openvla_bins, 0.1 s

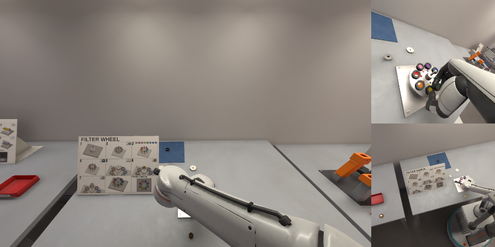R 48 346 550, 1 89 46, 74 -32 60, 5, tips 24 46 155, 26 84 157, 9 61 105, -14 57 94, -30 55 85. Base. Camera 629, 0 -88 -47

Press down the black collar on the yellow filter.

128 129 128 128 128 128 0 128 130 128 128 127 128 128 128 128 128 128 128 128 128 128 128 128 128
